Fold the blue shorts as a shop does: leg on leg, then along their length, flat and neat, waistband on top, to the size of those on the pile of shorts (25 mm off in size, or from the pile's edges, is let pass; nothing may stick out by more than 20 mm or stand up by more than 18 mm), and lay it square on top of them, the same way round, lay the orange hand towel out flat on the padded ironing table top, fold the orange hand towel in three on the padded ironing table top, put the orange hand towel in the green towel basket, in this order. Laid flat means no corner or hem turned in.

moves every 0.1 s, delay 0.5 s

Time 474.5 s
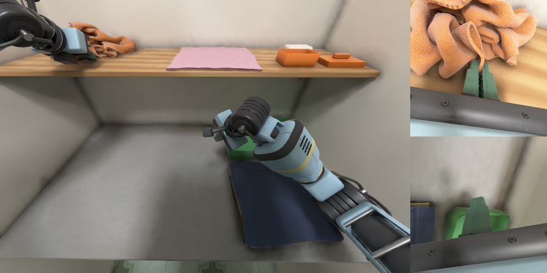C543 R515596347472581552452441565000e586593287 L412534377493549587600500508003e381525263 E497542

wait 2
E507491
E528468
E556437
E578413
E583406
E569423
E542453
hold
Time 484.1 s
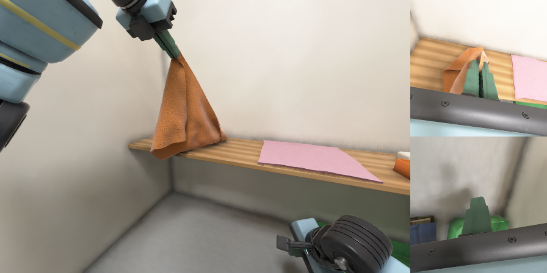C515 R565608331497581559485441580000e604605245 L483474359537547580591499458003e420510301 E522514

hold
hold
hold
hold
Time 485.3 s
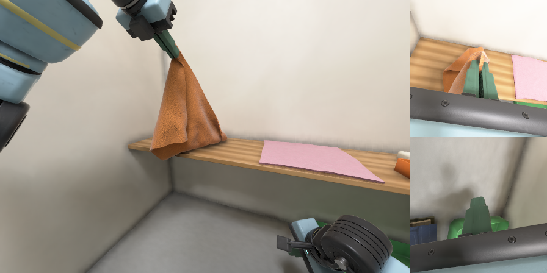C515 R565608331497581559485441580000e604605245 L483474359537547580591500458003e419510301 E522514

hold
hold
L500495498501500499500
L499489496502500499500
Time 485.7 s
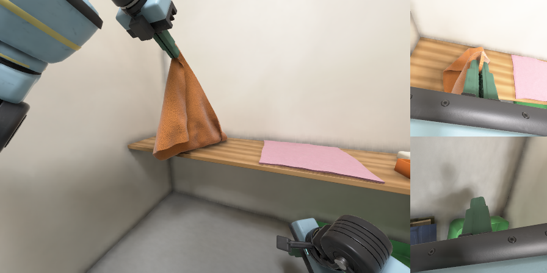C515 R565608331497581559485441580000e604605245 L483474359537547580591500458003e419510301 E522514

L499486494503500499500
L500486494503500499500
L500486494503500499500
L500485494503500499500e504496498
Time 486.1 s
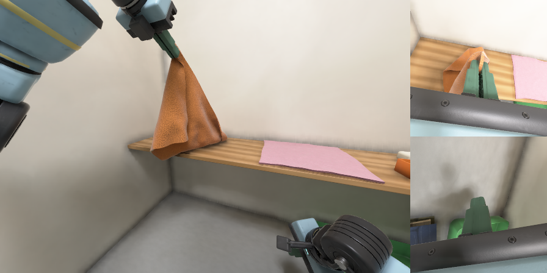C515 R565608331497581559485441580000e604605245 L483473358537547580591499458003e419510301 E522514

L500484494504500498500e507498501
L500485494504499498500
L500485493504499498500
L500483491504500498500
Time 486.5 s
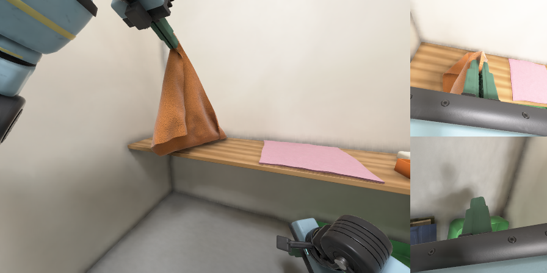C515 R565608331497581559485441580000e604605245 L483467356538543582591500458003e420507300 E522514

L501483491504500499500
L501483491504500499500e507495497
L502484491504500498500e508498500
L502484492505500498500e506497499
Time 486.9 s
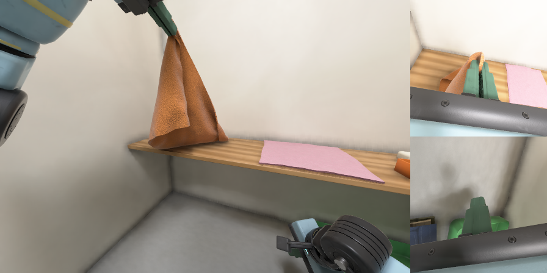C515 R565608331497581559485441580000e604605245 L483460353538537585591500459003e422506299 E522514

L502483491505500498500
L501484489505501498500
L502483488505501498500e505496497
L503483488505501497500e509497499
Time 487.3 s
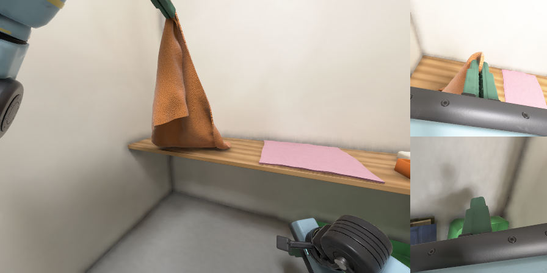C515 R565608331497581559485441580000e604605245 L484453349539531587591500459003e425504298 E522514

L505484488504502497500e507496498
L505483487505502498500
L505481485505503498500
L506482484504503498500e508495495
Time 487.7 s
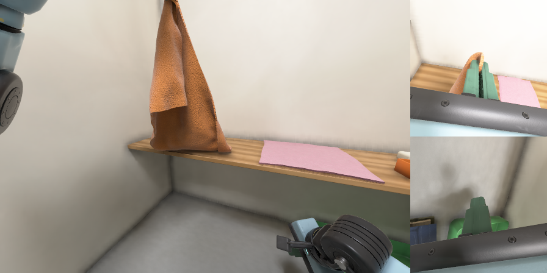C515 R565608331497581559485441580000e604605245 L484446344540524588591500458003e427501296 E522514

L507483484504503497500e511496498
L508485485504503498500e509496497
L507487486504503498500e505496496
L507488485503504498500
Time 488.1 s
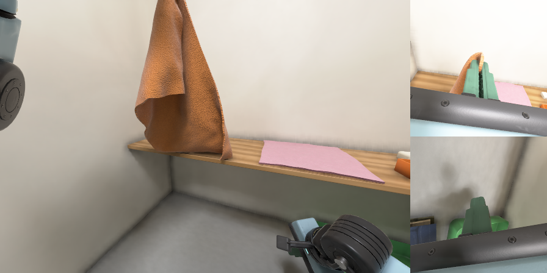C515 R565608331497581559485441580000e604605245 L487438339544516588589500455003e429499294 E522514

L507491486502504499500
L507495489502503500500
L507500491501503500500
L506505491500503500500
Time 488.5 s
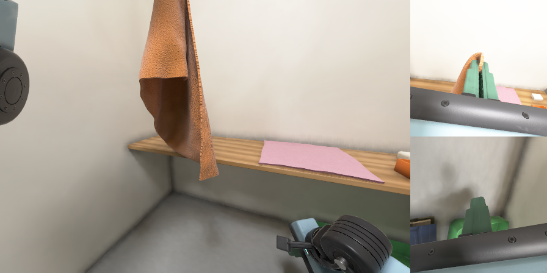C515 R565608331497581559485441580000e604605245 L490432332548510587587500451003e433497292 E522514

L505509491499502500500
L505512492498502501500
L506516492497502502500
L506519493497502502500
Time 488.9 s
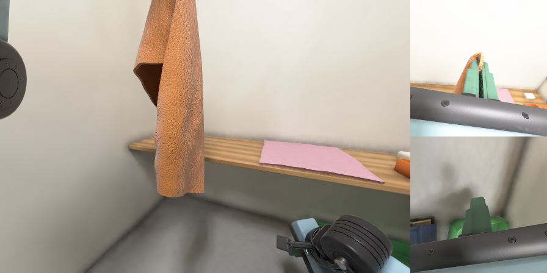C515 R565608331497581559485441580000e604605245 L493429326553507585585500447003e434496291 E522514

L505520494497502502500
L505521494496502503500
L505521494496502503500
L504521496496501503500
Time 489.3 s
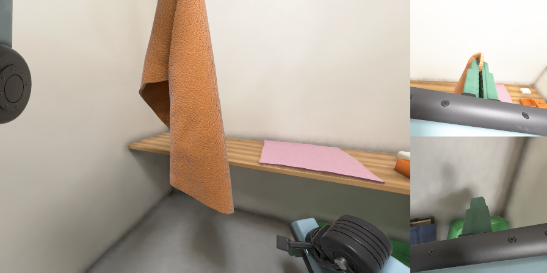C515 R565608331497581559485441580000e604605245 L495434323555510583583500444003e433498293 E522514

L504519497496501503500
L504518498496501503500
L504517498495501503500
L503517499495501503500e497502502
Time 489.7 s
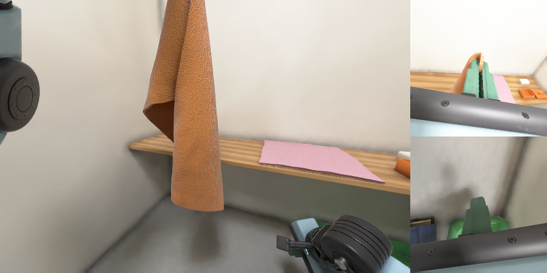C515 R565608331497581559485441580000e604605245 L497444320557516581582500442003e432501297 E522514

L503516499496501503500
L503516500496501503500
L504517501496501503500
L504516502496501503500
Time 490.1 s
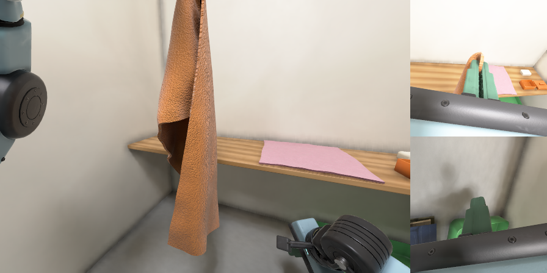C515 R565608331497581559485441580000e604605245 L499452319557524579581500441003e432503299 E522514

L503515502496501503500
L502516501496501503500
L502515502497500503500
L503514502497500503500
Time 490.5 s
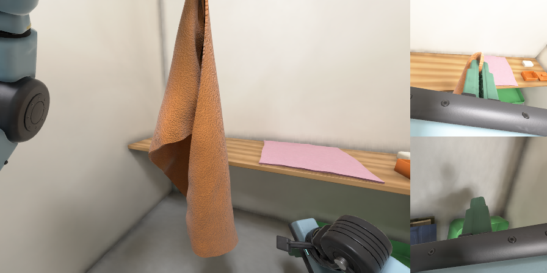C515 R565608331497581559485441580000e604605245 L501460319557531576580500440003e431505301 E522514

L504514503496501503500
L503514503496501502500
L502513503497500502500
L502512502498500502500
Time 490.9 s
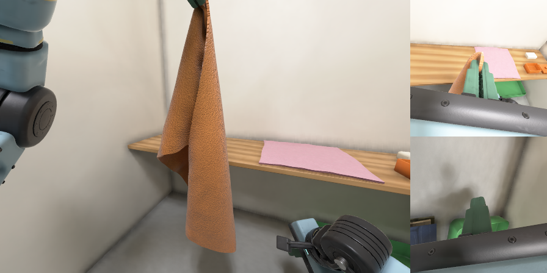C515 R565608331497581559485441580000e604605245 L502466320556538574580500440003e431508302 E522514

L502511503498501502500
L502510503498501502500
L501506502
hold
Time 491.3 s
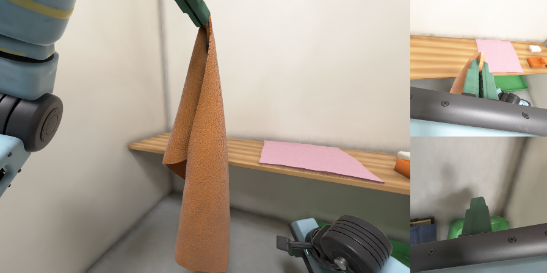C515 R565608331497581559485441580000e604605245 L503472321555544572580500440003e432510304 E522514

hold
hold
hold
hold
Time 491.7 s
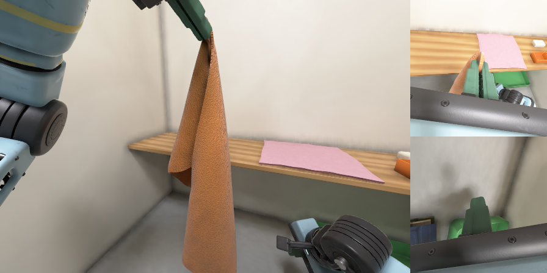C515 R565608331497581559485441580000e604605245 L504477322554547570579500439003e432512306 E522514

hold
hold
hold
hold
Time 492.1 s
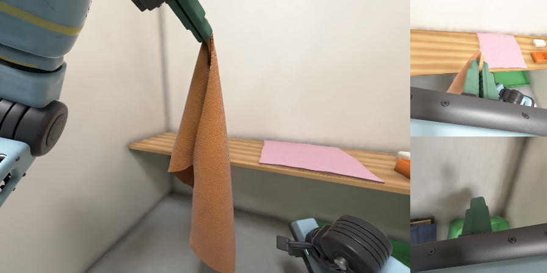C515 R565608331497581559485441580000e604605245 L504477323554547570579500439003e431512306 E522514

hold
hold
hold
hold
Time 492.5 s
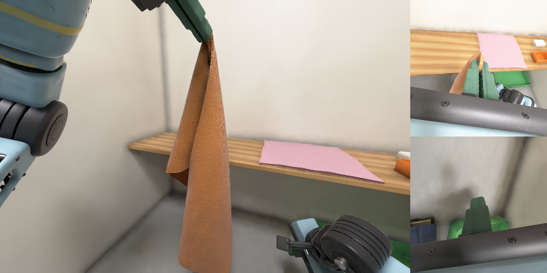C515 R565608331497581559485441580000e604605245 L504476323554547570579500439003e431512306 E522514

hold
hold
hold
hold
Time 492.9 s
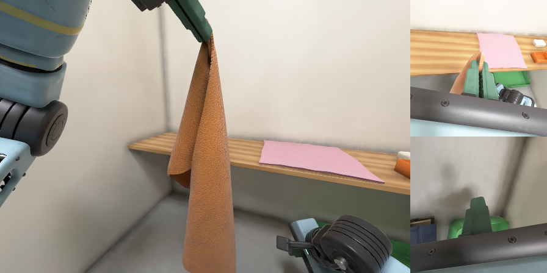C515 R565608331497581559485441580000e604605245 L504476323554547570579500439003e431512306 E522514

hold
hold
hold
hold
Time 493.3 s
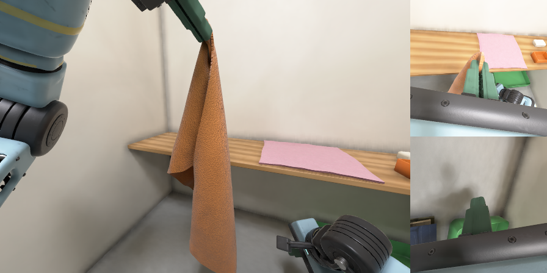C515 R565608331497581559485441580000e604605245 L504476323554547570579500439003e431512306 E522514

hold
hold
hold
hold
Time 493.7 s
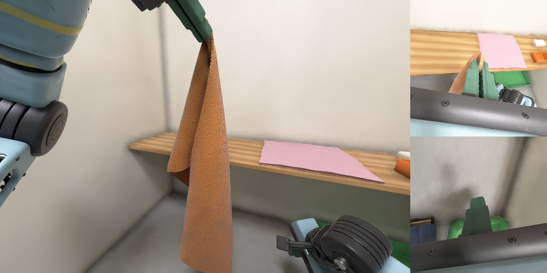C515 R565608331497581559485441580000e604605245 L504476323554547570579500439003e431512306 E522514

hold
hold
hold
hold
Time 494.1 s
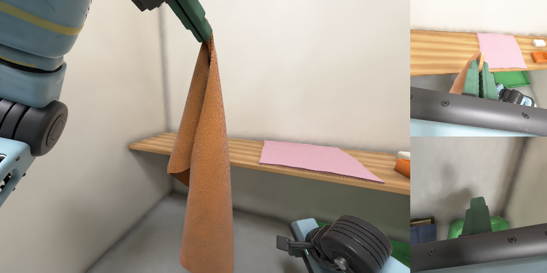C515 R565608331497581559485441580000e604605245 L504476323554547570579500439003e431512306 E522514

hold
hold
hold
hold
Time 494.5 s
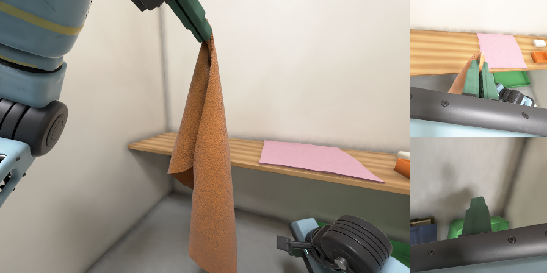C515 R565608331497581559485441580000e604605245 L504476323554547570579500439003e431512306 E522514

hold
hold
hold
hold
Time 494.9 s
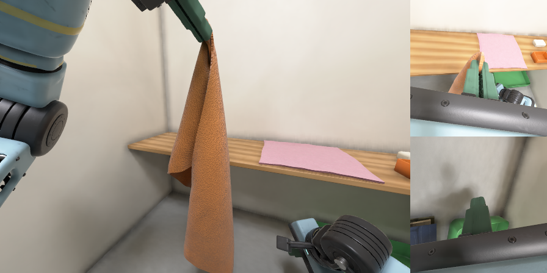C515 R565608331497581559485441580000e604605245 L504476323554547570579500439003e431512306 E522514

hold
hold
hold
hold
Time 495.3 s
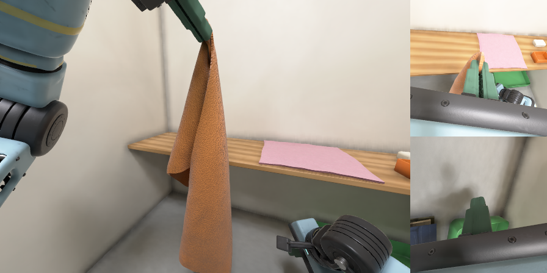C515 R565608331497581559485441580000e604605245 L504476323554547570579500439003e431512306 E522514

hold
hold
hold
hold
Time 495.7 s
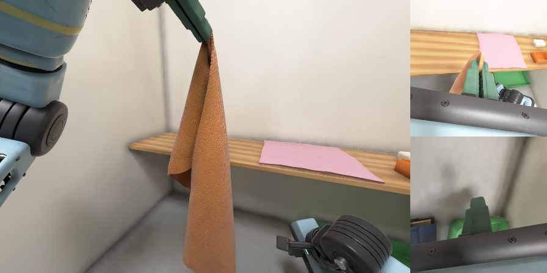C515 R565608331497581559485441580000e604605245 L504476323554547570579500439003e431512306 E522514

hold
hold
hold
hold
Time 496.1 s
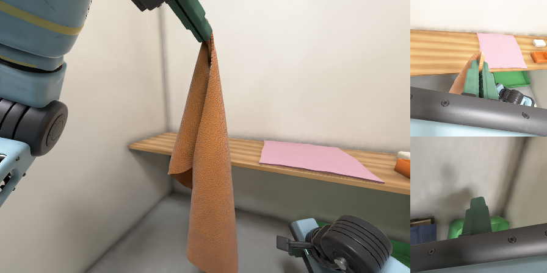C515 R565608331497581559485441580000e604605245 L504476323554547570579500439003e431512306 E522514

hold
hold
hold
hold
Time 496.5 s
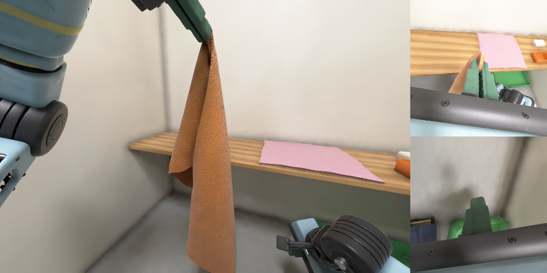C515 R565608331497581559485441580000e604605245 L504476323554547570579500439003e431512306 E522514

hold
hold
hold
hold
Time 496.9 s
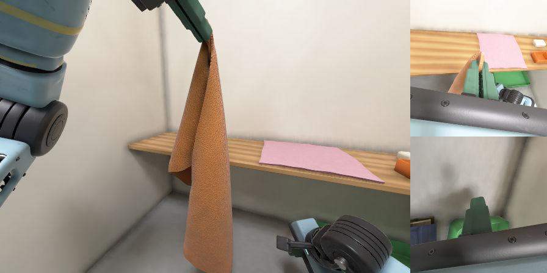C515 R565608331497581559485441580000e604605245 L504476323554547570579500439003e431512306 E522514

hold
hold
hold
hold
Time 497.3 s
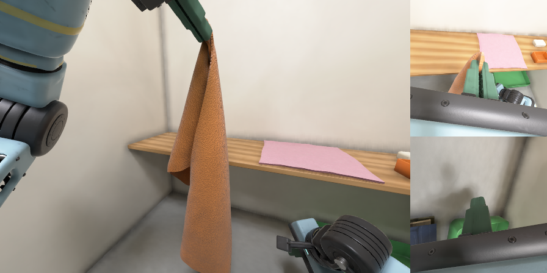C515 R565608331497581559485441580000e604605245 L504476323554547570579500439003e431512306 E522514

hold
hold
hold
hold
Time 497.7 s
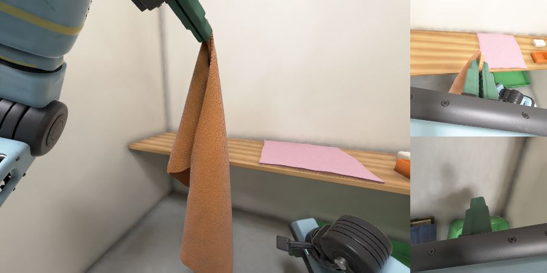C515 R565608331497581559485441580000e604605245 L504476323554547570579500439003e431512306 E522514

hold
hold
hold
hold
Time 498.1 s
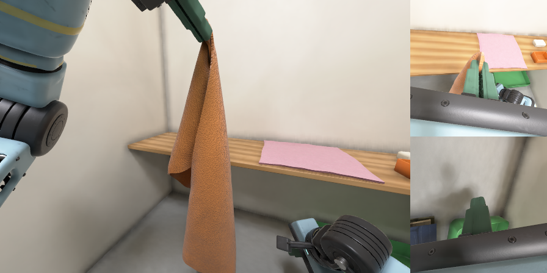C515 R565608331497581559485441580000e604605245 L504476323554547570579500439003e431512306 E522514

hold
hold
hold
hold
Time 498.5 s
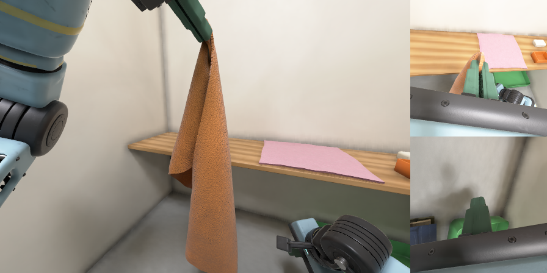C515 R565608331497581559485441580000e604605245 L504476323554547570579500439003e431512306 E522514

hold
hold
hold
hold
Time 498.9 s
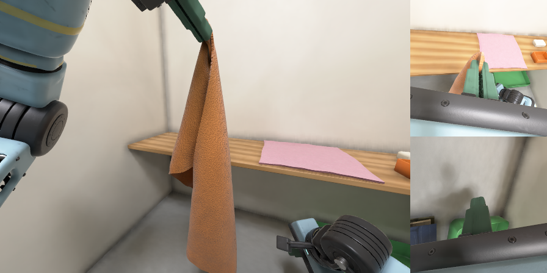C515 R565608331497581559485441580000e604605245 L504476323554547570579500439003e431512306 E522514

hold
hold
hold
hold
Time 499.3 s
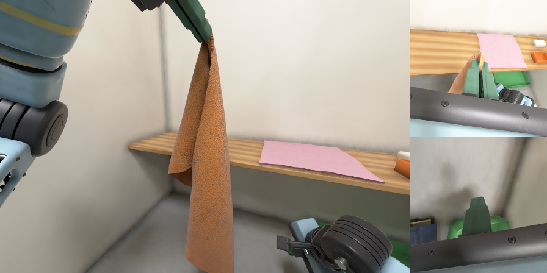C515 R565608331497581559485441580000e604605245 L504476323554547570579500439003e431512306 E522514

hold
hold
hold
hold
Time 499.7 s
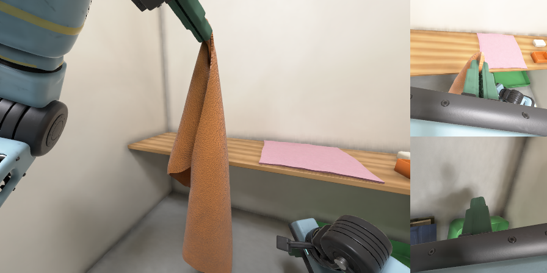C515 R565608331497581559485441580000e604605245 L504476323554547570579500439003e431512306 E522514

hold
hold
hold
hold
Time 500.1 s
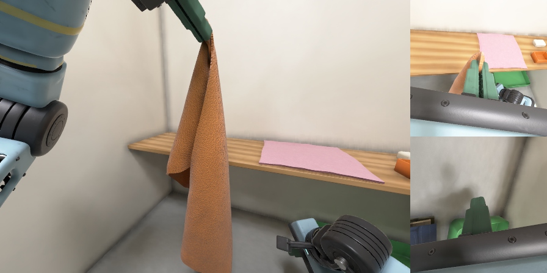C515 R565608331497581559485441580000e604605245 L504476323554547570579500439003e431512306 E522514

hold
hold
hold
hold
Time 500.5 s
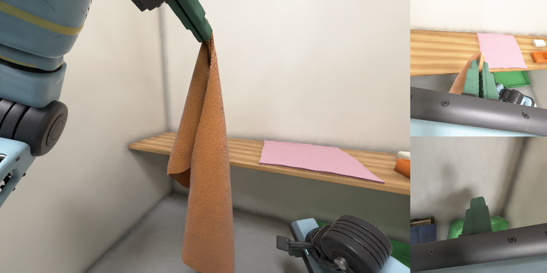C515 R565608331497581559485441580000e604605245 L504476323554547570579500439003e431512306 E522514

hold
hold
hold
hold
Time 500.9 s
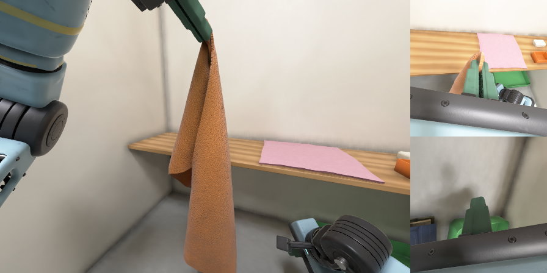C515 R565608331497581559485441580000e604605245 L504476323554547570579500439003e431512306 E522514

hold
hold
hold
hold
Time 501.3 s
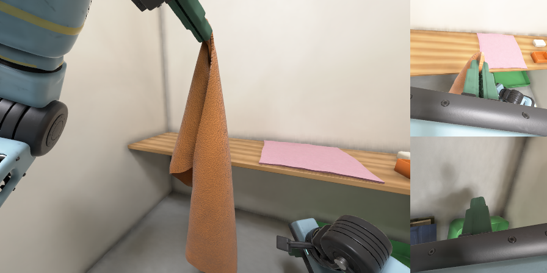C515 R565608331497581559485441580000e604605245 L504476323554547570579500439003e431512306 E522514

hold
hold
hold
hold
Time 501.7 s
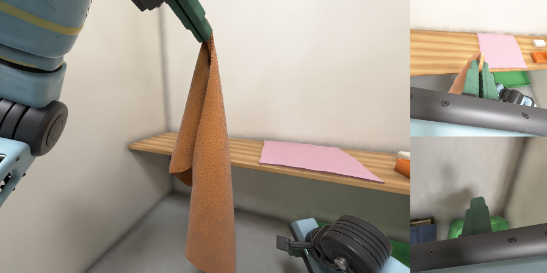C515 R565608331497581559485441580000e604605245 L504476323554547570579500439003e431512306 E522514

hold
hold
hold
hold
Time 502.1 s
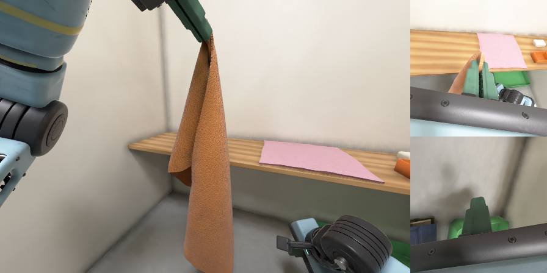C515 R565608331497581559485441580000e604605245 L504476323554547570579500439003e431512306 E522514

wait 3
L499500500497498498500
L499501501495496496500
L500502502494496495500
L500502502493495494500
L499502502493494494500e497498498
L499502502493494494500e493496496
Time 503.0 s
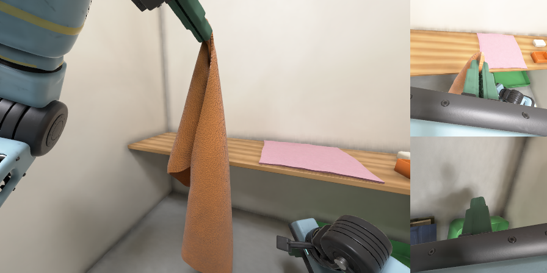C515 R565608331497581559485441580000e604605245 L504477323554547570580498440003e432512306 E522514

L498502502492493493500
L498502502491493492500
L499503503491493492500
L499503503491492492500
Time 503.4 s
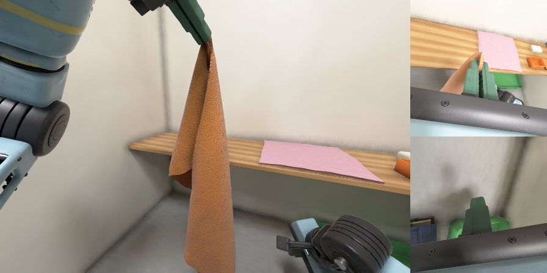C515 R565608331497581559485441580000e604605245 L503477323552550569584485447003e432511305 E522514

L499503503490492492500
L499503503490492492500
L499503503490492491500
L499503503489491490500e496498498
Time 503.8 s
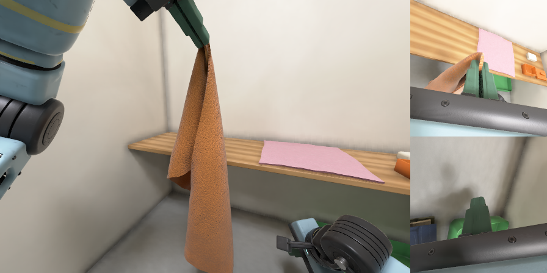C515 R565608331497581559485441580000e604605245 L503479325551553568586469459003e431511305 E522514

L499503503489491491500e493496496
L498503502489491491500
L498504502489491490500
L499504503489491490500
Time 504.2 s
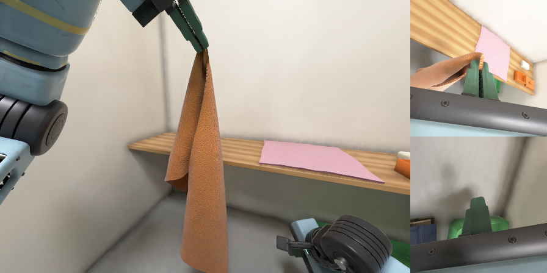C515 R565608331497581559485441580000e604605245 L502480326550556566585453476003e432511305 E522514

L499503504489491491500
L499503503489491491500
L500503502489491490500
L499503502489491490500
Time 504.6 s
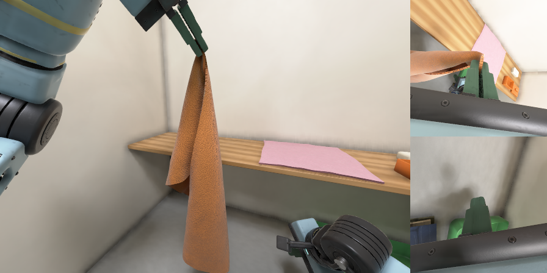C515 R565608331497581559485441580000e604605245 L502482327550560563579439496003e430511305 E522514

L499502503489492491500
L499502503489492492500
L500503503490492492500
L500503502491492492500e494500499
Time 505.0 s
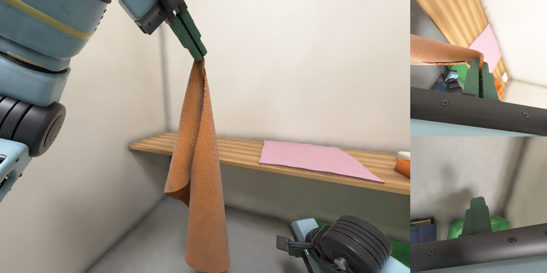C515 R565608331497581559485441580000e604605245 L502483328551563559568429518003e431512306 E522514

L499502502491492492500e490498496
L498501502491493492500
L499502502492494493500
L500502502492494493500
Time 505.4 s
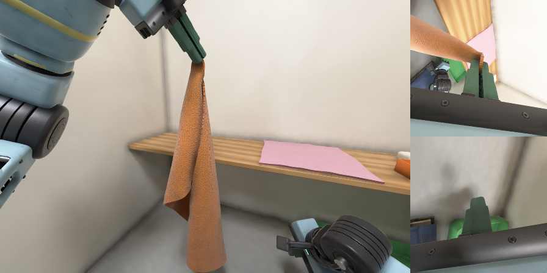C515 R565608331497581559485441580000e604605245 L501484330552565555555425537003e431513307 E522514

L500502502493494494500
L500502502493494494500
L500502501494495495500
L500501501495496496500
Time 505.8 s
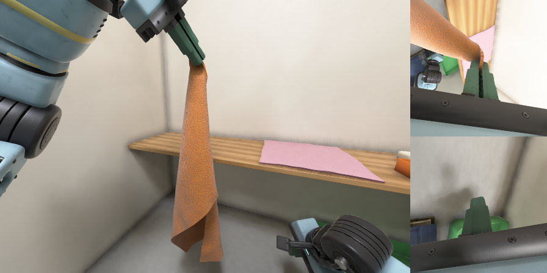C515 R565608331497581559485441580000e604605245 L501485331554566552541425553003e428513306 E522514

L500500501497497497500
L500500500
hold
hold
